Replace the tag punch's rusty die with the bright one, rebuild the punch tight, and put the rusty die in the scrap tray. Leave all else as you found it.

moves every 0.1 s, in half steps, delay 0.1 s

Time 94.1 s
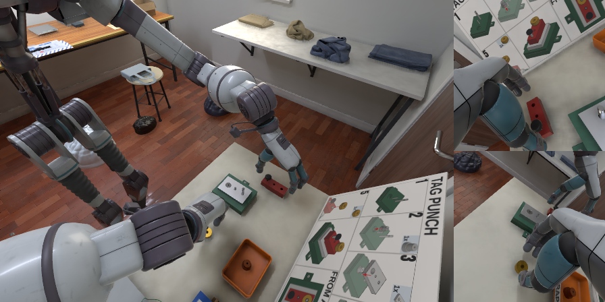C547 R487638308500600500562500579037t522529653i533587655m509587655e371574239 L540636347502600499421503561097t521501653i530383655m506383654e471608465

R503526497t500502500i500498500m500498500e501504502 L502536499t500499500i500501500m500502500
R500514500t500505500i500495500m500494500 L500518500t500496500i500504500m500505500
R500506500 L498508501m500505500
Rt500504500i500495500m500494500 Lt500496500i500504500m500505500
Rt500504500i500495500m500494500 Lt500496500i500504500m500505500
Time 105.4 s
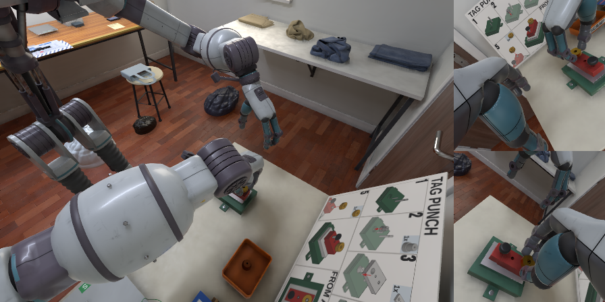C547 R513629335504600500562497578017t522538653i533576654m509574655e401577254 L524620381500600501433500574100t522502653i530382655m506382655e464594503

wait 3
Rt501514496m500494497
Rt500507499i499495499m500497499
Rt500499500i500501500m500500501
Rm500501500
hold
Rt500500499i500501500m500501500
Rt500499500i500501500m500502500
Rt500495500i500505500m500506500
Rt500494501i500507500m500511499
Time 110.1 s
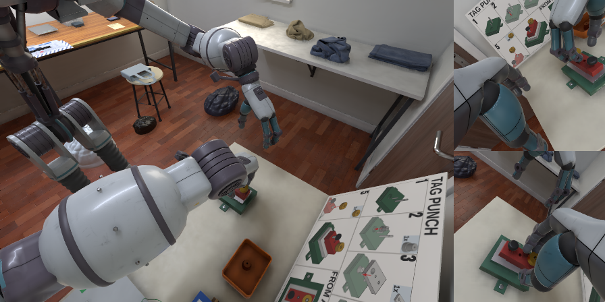C547 R509629333500600500561500579037t522532653i533585655m510594657e398577252 L524620382500600500433500574100t522502653i530382655m506382655e464593503

R532504468m498487497e514490502
R536504488i499493499m499492497
R544506524i498489498m500501500
R530504546i498490498m501504501
R501498541i500498500
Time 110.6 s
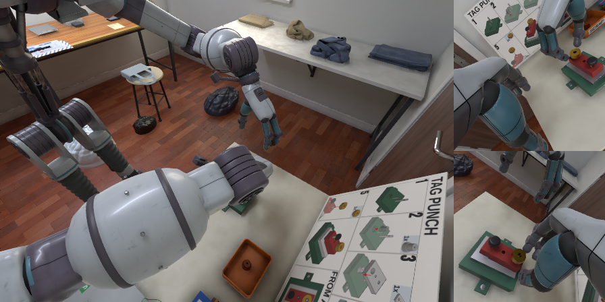C547 R518630333500600501562500579030t522532653i533583654m508581653e405576256 L524620381500600501433500574100t522502653i530382655m506382655e464594503

R478496530i500502501
R468498526
R464498527t506505500
R465500529t507508500
R465502509t506510500e477498482
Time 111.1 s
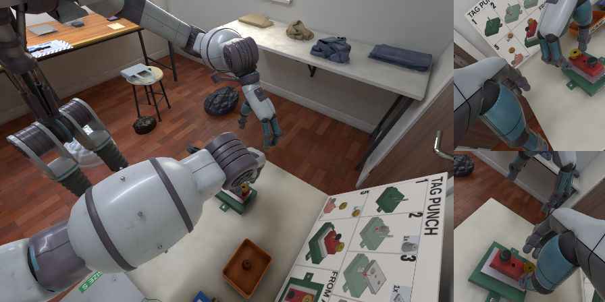C547 R512630339500600500562500578038t519526654i533584655m509584654e405577257 L524620381500600501433500574100t522502653i530382655m506382655e464594503

R456502471t504508499
R471500450t500501500
R498500457t498498500
R523502468
R534502467m498490498
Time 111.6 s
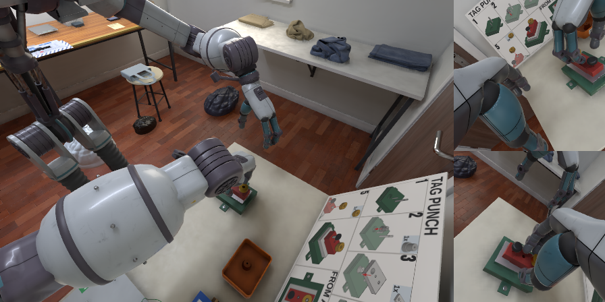C547 R507629334501600500561499579036t522533653i533584655m511594656e398576252 L524620382500600500433500574100t522502653i530382655m506382655e464594503

R535504467m498486497
R534502467m499486497
R536502488i499493499m500491498
R544502524i498489498m500501500
R531502545i499489498m500504501e539498528
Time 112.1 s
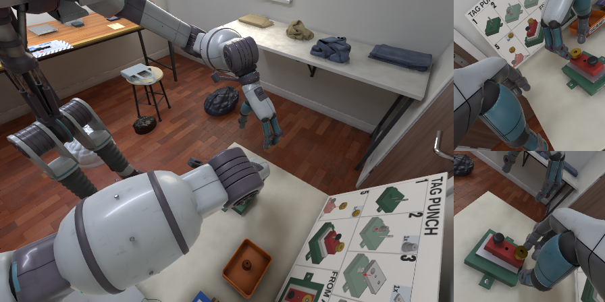C547 R516630330500600500562500579031t522532653i534587655m509579653e402576254 L524620381500600501433500574100t522502653i530382655m506382655e464594503

R503500540i500497499
R477498528i500501500
R468500526i500503501m500501500
R464500527t506504500
R468500530t508507499
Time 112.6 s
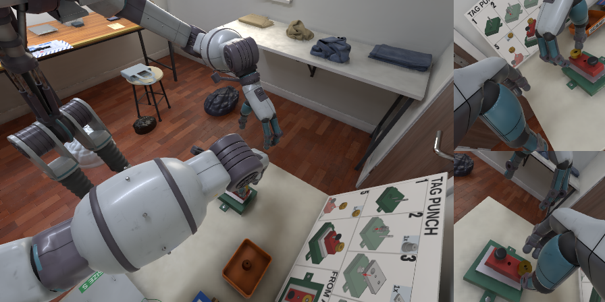C547 R515630338500600499562500579038t516525654i533584655m509584654e405576257 L524620381500600501433500574100t522502653i530382655m506382655e464594503

R465502509t507509499
R457500473t504507499
R469502450t500501500
R500500456t498498500
R525502467
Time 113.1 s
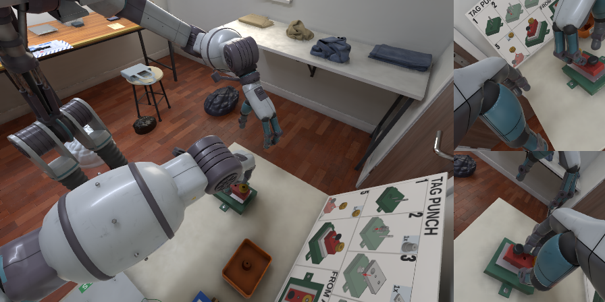C547 R506630335500600500562500579034t524534653i533584655m510591656e398577252 L524620382500600500433500574100t522502653i530382655m506382655e464593503

R534504469m499490498e514490502
R534506469m498486497e514490502
R531504466m499486496e512492503
R522504470i498493498m500491497
Ri498489498m500501500
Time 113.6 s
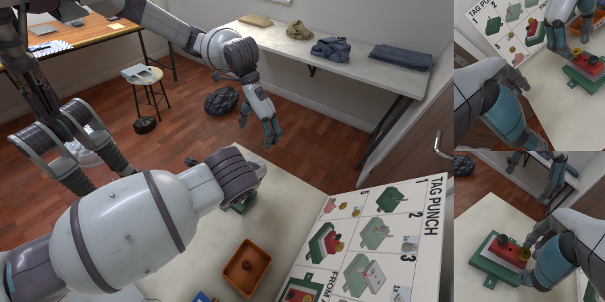C547 R514630329500600501562500579035t522532653i535594656m509580653e401575253 L524620382500600500433500574100t522502653i530382655m506382655e464594503

Ri498486498m500505502
Ri499485498
Ri499484497
R496502495i499484496
R507502510i499483496
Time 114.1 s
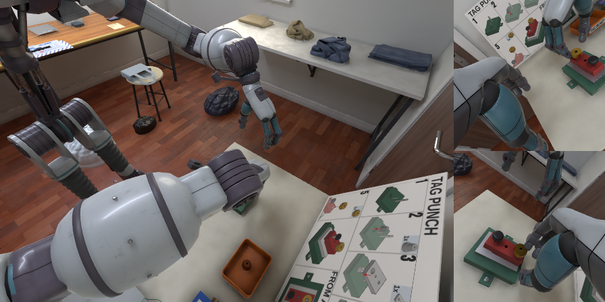C547 R515630328500600500562500578035t522532653i534590655m509584654e401575253 L524621382500600500433500574100t522502653i530382655m506382655e464594503

R527502536i499483496
R525500550i499485497
R502496543i500494499
R478498530i501507502
R469500527i501511503
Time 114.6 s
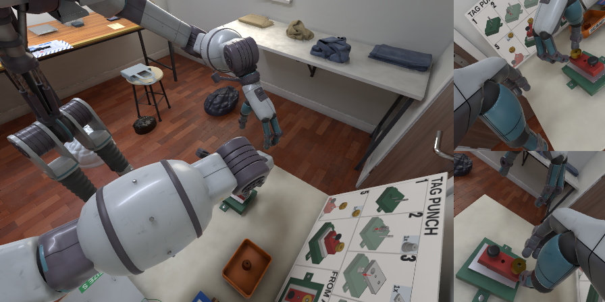C547 R518630336500600500562500578029t518529653i533573652m509584655e407576258 L524621381500600501433500574100t522502653i530382655m506382655e464594503

R465500529t506504500
R466500531t508508500i500504501
R464502512t507510500i500502500e477498484
R458502475t504509499
R469502450t500501500
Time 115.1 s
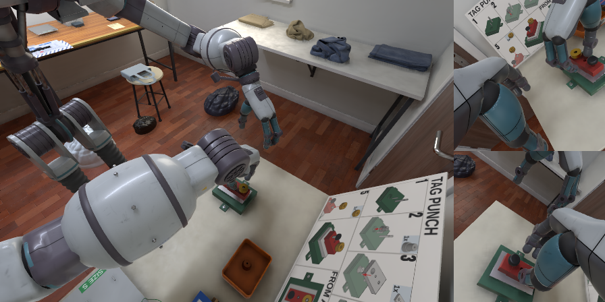C547 R509630341500600499562500579031t523533653i534584655m509584655e403577255 L524620382500600500433500574100t522502653i530382655m506382655e464594503

R495504454t498498500
R520502467m500497499
R534502469t498498500m499491498
R536504468m499487497
R533504470m499486496
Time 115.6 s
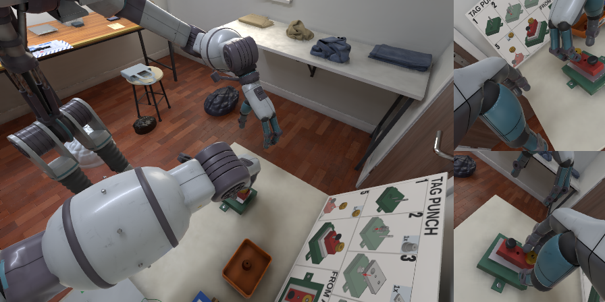C547 R510630332500600500561500579037t522532653i534587655m509591656e399576252 L524620382500600500433500574100t522502653i530382655m506382655e464594503

R535502486i499494499m499490497
R545502521i498490499m500499500
R536500545i498490498m500504501e544498529
R505500546i499497500m500505502
R479498531i500501500m500503501
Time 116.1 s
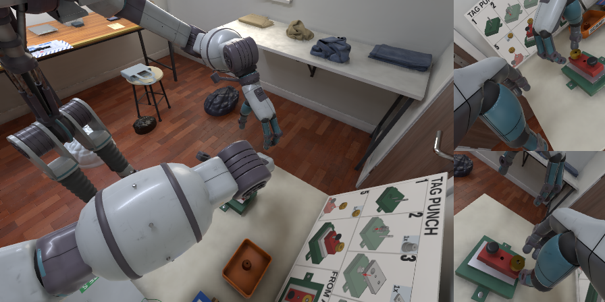C547 R519630335499600500562500579031t521531653i533582654m509583654e407576257 L524621381500600501433499574100t522502653i530382655m506382655e464594503

R467498524
R463498525t508505500
R466498531t510509500
R465500514t509510499
R456500476t505509499
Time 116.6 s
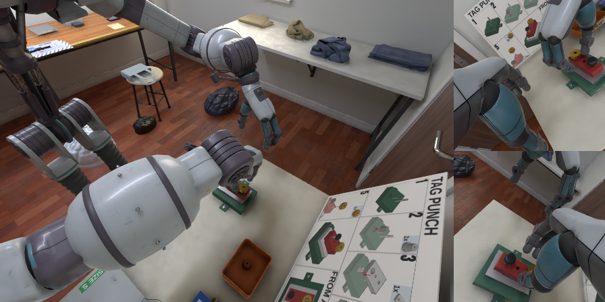C547 R511630341500600500562500579034t522530654i533584654m509585654e404576256 L524620381500600501433500574100t522502653i530382655m506382655e464594503

R466500449t500501500
R495500454t497498500
R522500466t497497500e505490498
R535502466m499491498e512488501
R537504466m498486497
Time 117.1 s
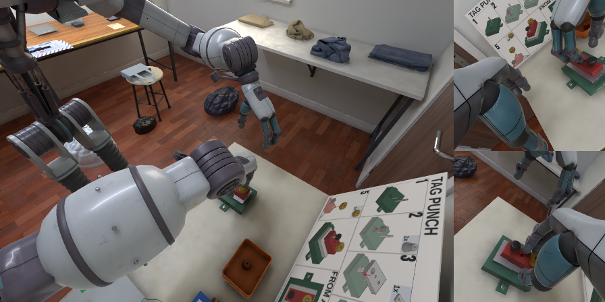C547 R508629333500600500561499579037t522532653i533584654m510595657e398576252 L524620382500600500433500574100t522502653i530382655m506382655e464594503

R531504466i500499500m499485496
R534504483m499489497
R546504519i498489499m500499500
R535502543i498488498m500504501
R506500543i499495499m501505501
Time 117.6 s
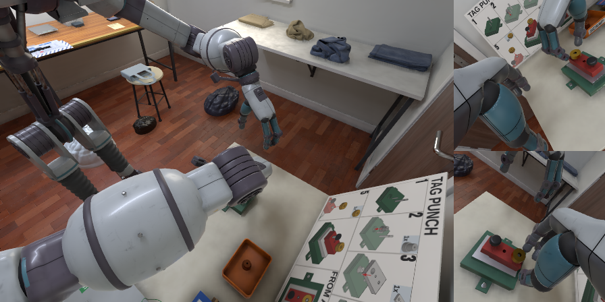C547 R518630332500600501562500579030t522532653i534584655m508580653e404575255 L524620381500600501433500574100t522502653i530382655m506382655e464594503

R479500531i500501500
R468498526
R464500527e487500491
R468500530t508507500i500501500
R466500511t507509499
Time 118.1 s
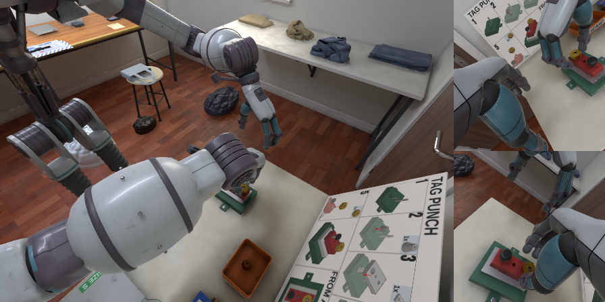C547 R512630339500600500562500578037t519526654i534583654m509584654e405576256 L524620381500600501433500574100t522502653i530382655m506382655e464594503

R458502475t504508499
R467502451t500501500
R496500458t498498500
R522500470
R535502471m498491498
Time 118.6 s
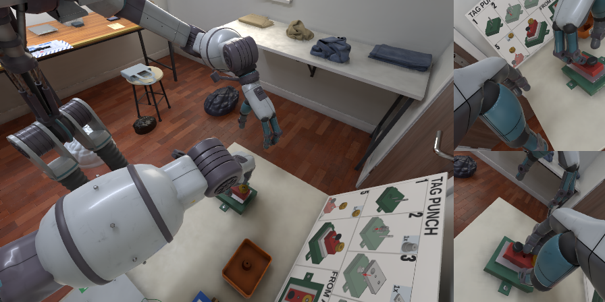C547 R507630335501600500561499579036t523533653i534584654m511594656e398576252 L524620381500600500433500574100t522502653i530382655m506382655e464594503

R536504468m497487497
R534502467m498486497
R536502484m499491498
R546504519i497490499m500499500e543496527
R533504544i498489499m501504501e541498528
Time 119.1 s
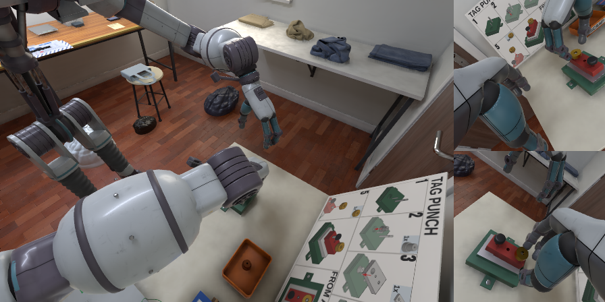C547 R515630330500600500562500579032t522532653i534588655m508579653e402575254 L524620381500600501433500574100t522502653i530382655m506382655e464594503

R505502544i499497499
R479498531499492498500i500501500
R466498526501478497500t502502500
R460500527502466499500m500501500
R454500525501462502500t513505501
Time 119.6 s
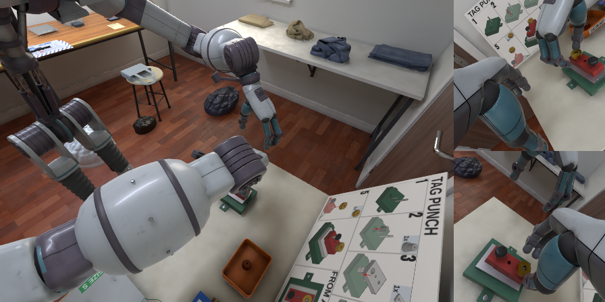C547 R515630338501600500553500585037t511526653i533583654m509584654e406575257 L524620381500600501433500574100t522502653i530382655m506382655e464594503

R467498509501462502500t512509500
R490498478498462501500t508509499
R511500462501462502500t500501500
R522500470501462502500t496499500e539486522
R520502486501470502500t496498500e538486525
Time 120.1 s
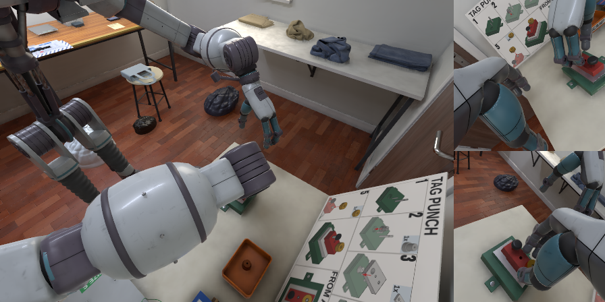C547 R510630336501600500522500598030t525533653i533584654m509585654e408575258 L524620382500600500433500574100t522502653i530382655m506382655e464594503

R513500499498484501500e523490516
hold
hold
R499498498500500500500
Rt499503500i500497500m500497500
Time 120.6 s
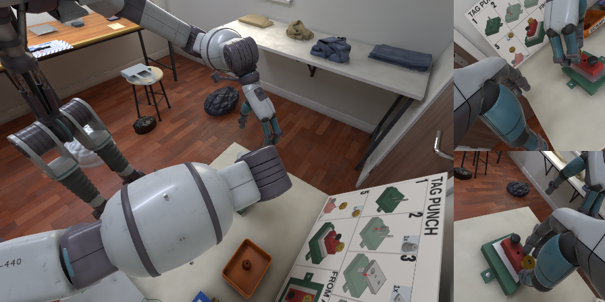C547 R512630335500600500511500599032t522532653i533584654m509585654e413574261 L524620382500600500433500574100t522502653i530382655m506382655e464593503

Rt499504500i500496500m500495500
Rt500504500i500495500
Rt500504500i500495500m500495500
Rt500503500i500495500m500495500
Rt500503500i500495500m500501500
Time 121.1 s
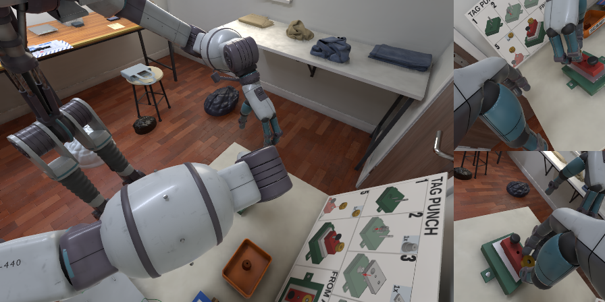C547 R513630335500600500511500599021t521537653i533577655m509579655e413573261 L524620381500600501433500574100t522502653i530382655m506382655e464593503

Rt501507498i500497499m500497498
Rt502515495i499494497m499492496
Rt501516495i499493497
Rt501513496
R498498501500508500500t501513497i499492498
R498498501500522500500
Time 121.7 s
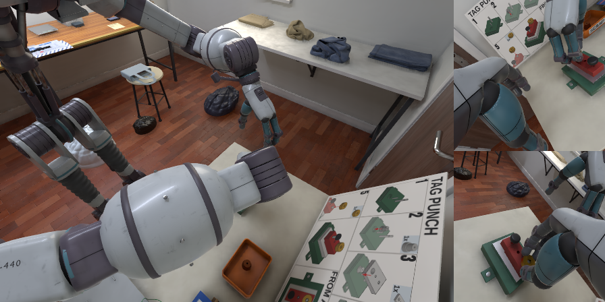C547 R513630335500600500512500599018t522539652i534576654m508578654e413573261 L524620381500600501433500574100t522502653i530382655m506382655e464593503

R498498501500534500500t501514496
R498498501502538499500t502516495m500492497
R500500500502540499500t504518494i498491497m500491497
R501500502502538499500t505519494m500490497
R501498502500538500500t506520494i498490497e478496479
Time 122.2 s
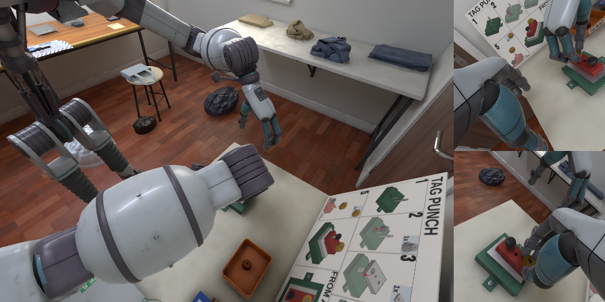C547 R512630335500600500541500591016t518540652i534575654m509577654e407575257 L524620381500600500433500574100t522502653i530382655m506382655e464593503

R501500502499538498500t507520494e480494480
R503500501499534498500m499490496
R502498499502524499500
R502500499502516499500
R503500501500514500500t509520494m500490496
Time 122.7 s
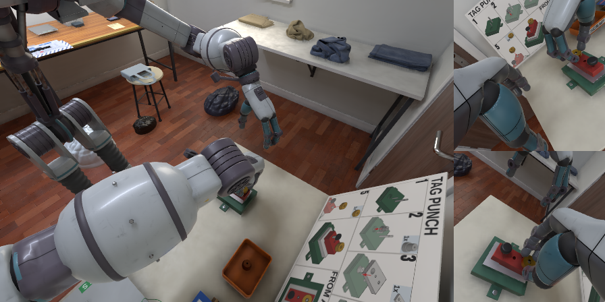C547 R512630335500600500564500577015t517540652i534574654m508577654e402574254 L524620381500600500433500574100t522502653i530382655m506382655e464594503

R503500501500514500500
R502500499499514498500
R500500500500498500500t510521493
hold
hold
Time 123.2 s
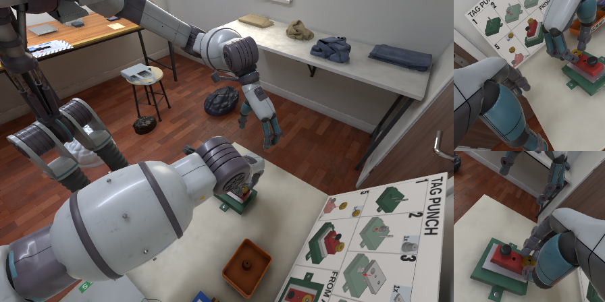C547 R512630335500600500568500573015t518540652i534574654m509577654e401575253 L524620381500600501433500574100t522502653i530382655m506382655e464594503

R501500502500502500500t510521493i497491496
hold
Rt509518495i497492497m500492497
Rt504507498i499496499m500496498
Rt500500499i501500500m499500500
Rt500499500i501500500m500501500
Ri500501500
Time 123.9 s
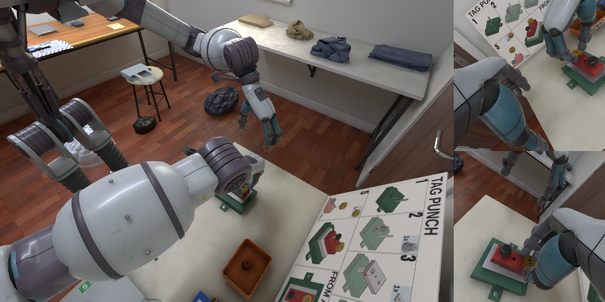C547 R512630335500600500568500573018t517538652i535575654m508577654e402575253 L524620381500600501433500574100t522502653i530382655m506382655e464594503

Rt501500500i500502500m500501500
Rt501499500i500503500m500503500
Rt502495500i500508500m500507500
Rt503490500i499511500m500509500
Rt503489500i499511500m500509500
Rt502493500
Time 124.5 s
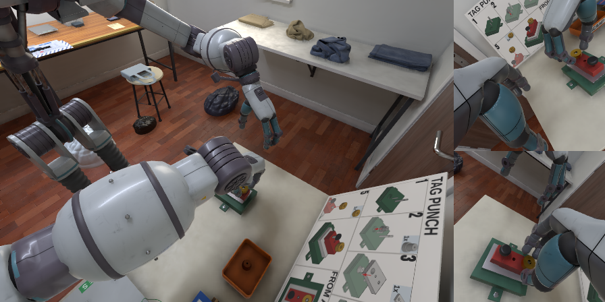C547 R512630335500600500568500573032t519532652i535584654m509585654e402575253 L524620381500600501433500574100t522502653i530382655m506382655e464594503

Rt501498501
hold
hold
hold
R500486500
R500466500
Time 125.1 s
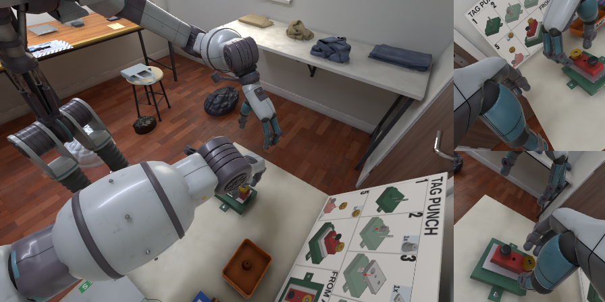C547 R512630335500600500569500573044t521526653i534590654m509591654e402575253 L524620381500600501433500574100t522502653i530382655m506382655e464594503

R499442498
R495430498t500499500i500501501
R476440487500506500500t500495500i500504501m501504501
R452458471500512500500t500492500i500507500m501508500
R424480453501520502500t500492500i500507500m500508500e424482449
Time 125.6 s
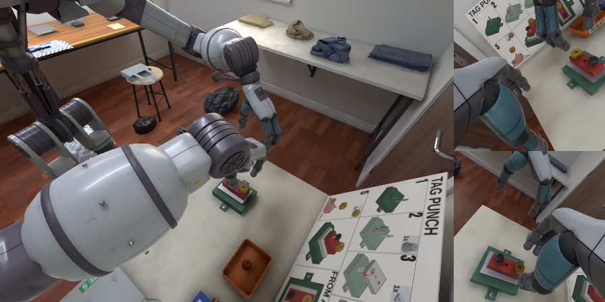C547 R509616333500600500571500571050t521523653i534593655m509593655e401569250 L524620382500600500433500574100t522502653i530382655m506382655e464594503

R407486439500524500500e401480442
R396492435500526500500
R392494437501526502500
R400496440501524502500
R414494445500520500500
